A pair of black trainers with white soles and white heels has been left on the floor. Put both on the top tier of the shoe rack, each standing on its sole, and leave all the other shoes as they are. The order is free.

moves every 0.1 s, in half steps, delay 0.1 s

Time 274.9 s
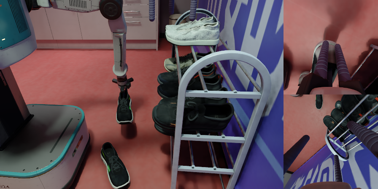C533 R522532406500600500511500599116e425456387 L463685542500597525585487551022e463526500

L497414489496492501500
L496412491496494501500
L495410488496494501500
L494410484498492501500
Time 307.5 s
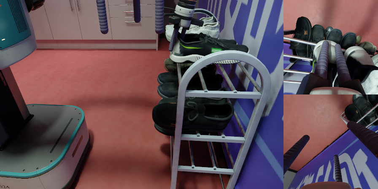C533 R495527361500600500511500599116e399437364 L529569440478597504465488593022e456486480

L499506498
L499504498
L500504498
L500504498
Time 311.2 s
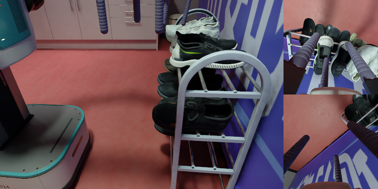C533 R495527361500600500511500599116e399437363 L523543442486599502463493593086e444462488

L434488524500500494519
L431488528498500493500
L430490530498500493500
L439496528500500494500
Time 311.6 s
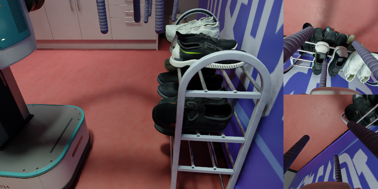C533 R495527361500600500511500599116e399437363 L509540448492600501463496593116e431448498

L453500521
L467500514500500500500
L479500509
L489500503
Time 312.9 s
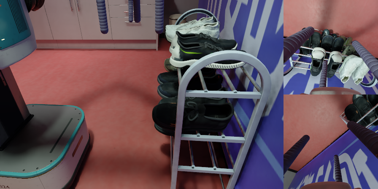C533 R495527361500600500511500599116e399437364 L499541452494600501463497593116e425444503

done
